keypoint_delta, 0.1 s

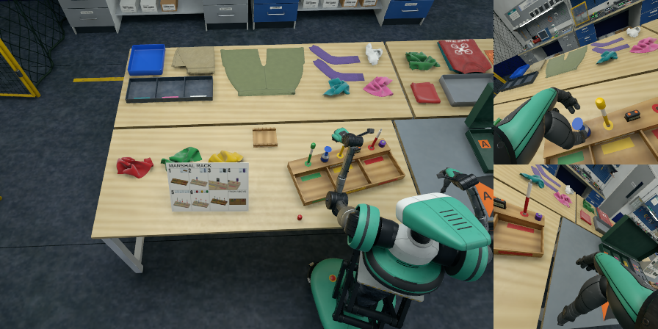R 966 1469 822, 0 100 0, 30 0 95, 96, tips 15 -12 123, 21 106 124, 4 106 125, -13 107 122, -28 104 102. L 507 1445 1061, 20 97 15, 40 6 -91, 42, tips 15 -18 125, 24 -76 125, 7 -75 125, -10 -40 66, -21 -40 59. Base. Camera 1725, 0 84 53, 100 0 0

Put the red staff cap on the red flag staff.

R501500500 L485497488501499499507502492t500500500i500500500r500500499l500500500 B500500500
